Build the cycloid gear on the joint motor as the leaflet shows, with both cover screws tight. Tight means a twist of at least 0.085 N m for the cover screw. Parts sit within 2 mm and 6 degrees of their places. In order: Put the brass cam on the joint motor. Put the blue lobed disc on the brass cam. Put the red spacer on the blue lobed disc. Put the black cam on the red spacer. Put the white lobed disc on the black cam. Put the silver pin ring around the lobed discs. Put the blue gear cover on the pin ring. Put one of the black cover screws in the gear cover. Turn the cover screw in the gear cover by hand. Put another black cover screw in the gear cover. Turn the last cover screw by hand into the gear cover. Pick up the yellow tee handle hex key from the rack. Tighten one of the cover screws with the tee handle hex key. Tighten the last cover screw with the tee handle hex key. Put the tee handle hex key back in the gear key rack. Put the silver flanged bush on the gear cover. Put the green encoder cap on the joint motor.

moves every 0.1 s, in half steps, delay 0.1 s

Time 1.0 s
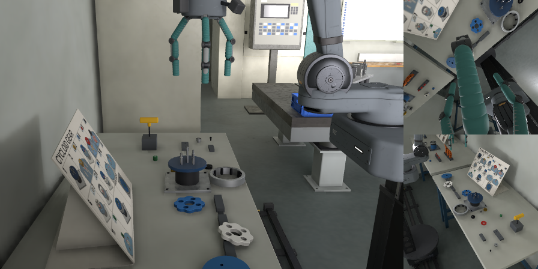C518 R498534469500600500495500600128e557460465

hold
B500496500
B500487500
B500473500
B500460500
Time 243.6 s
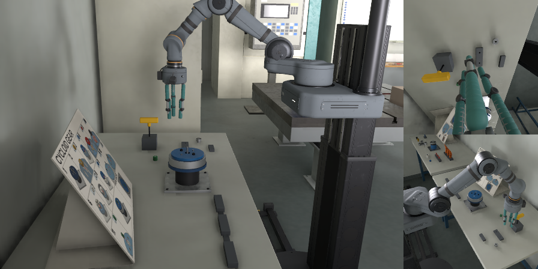C518 R473600636499600499574501567038e516487627

R565540525499490498500e525504528
R563540525500492500500
R562538524500492500500
R557536521500492500500
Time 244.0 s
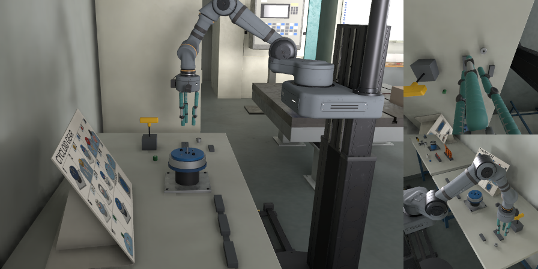C518 R487609641499600499569501572038e521487633

R541538515
R528542510499498498500
R520542507
R518540506
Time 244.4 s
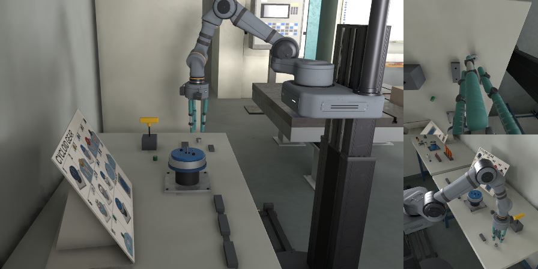C518 R495617644500600499567501575038e522490637

R513532505
R510524502
R505514502
hold
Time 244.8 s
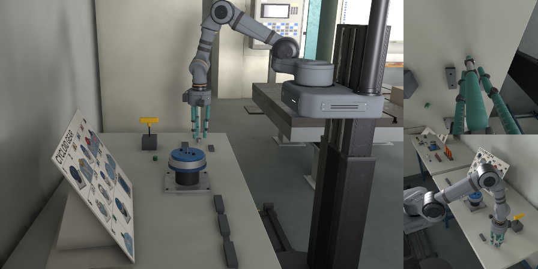C518 R497624645500600499567501574038e520495639

hold
hold
R499502503
R498506505
R498510505
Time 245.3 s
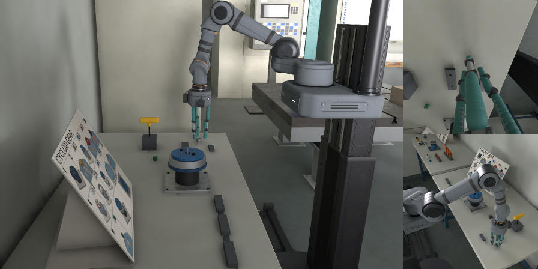C518 R497624645500600499567501574038e520496640

R498512505
R499510503
R501508502
R500506500
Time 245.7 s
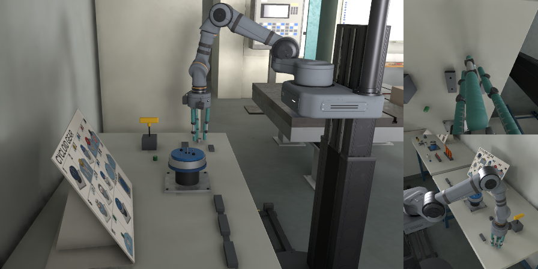C518 R497627646500600499567501574038e519498641

hold
hold
hold
R500498500
R502496499500500500479
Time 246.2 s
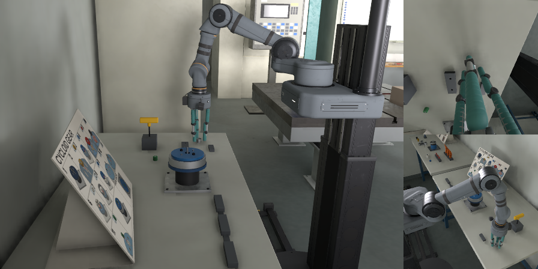C518 R497627646500600499567501574038e518499641

hold
hold
hold
hold
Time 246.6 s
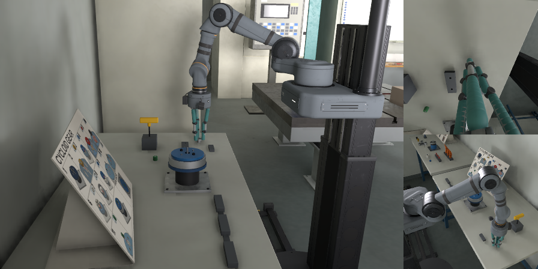C518 R497627646500600499567501574023e519498641

hold
hold
R500500500500500500490
hold
hold
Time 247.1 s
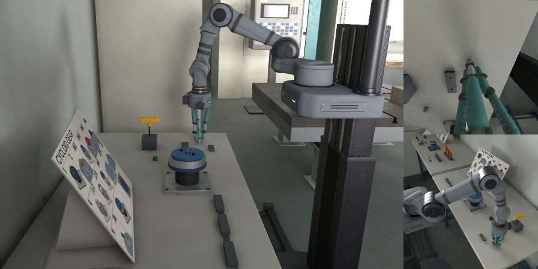C518 R497627646500600499567501574022e519498641

hold
hold
R500496500
R500490500
R500482500
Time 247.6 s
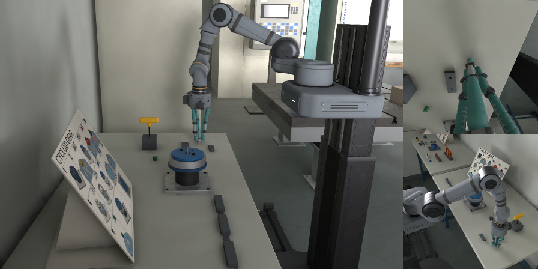C518 R497626646500600499567501574022e519498641

R499474498
R498462490
R498452479
R497446473
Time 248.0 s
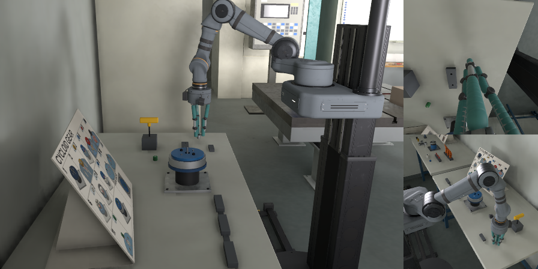C518 R497621645500600499567501574022e521493639

R495446467
R494454455
R492466440
R492474430
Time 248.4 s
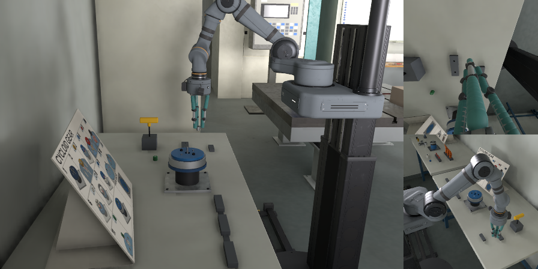C518 R496611640500600499567501574022e525484633

R493476427
R493474427
R493474427
R492476425e508488453
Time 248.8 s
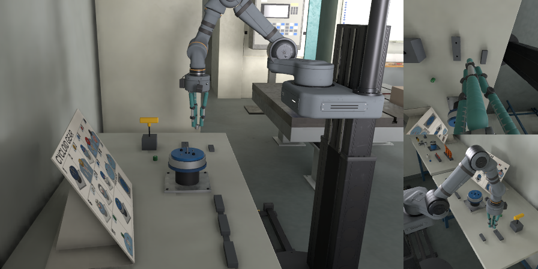C518 R495604623500600500567500574022e525479622

R492478425
R490476426
R490476426
R493476427500500500500
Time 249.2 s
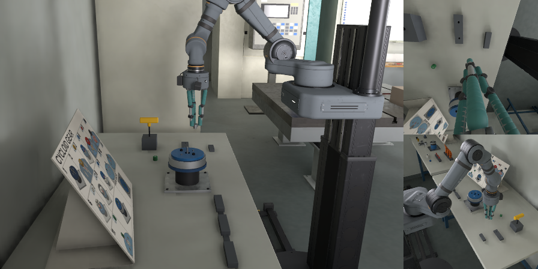C518 R493599607500600499567500574022e526476611

R496476428
R495476426
R494478424
R492482421
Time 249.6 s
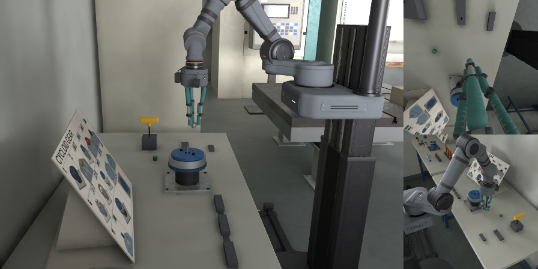C518 R492593591500600500567500574022e527474602

R492486419
R492492421
R492496421
R492498421
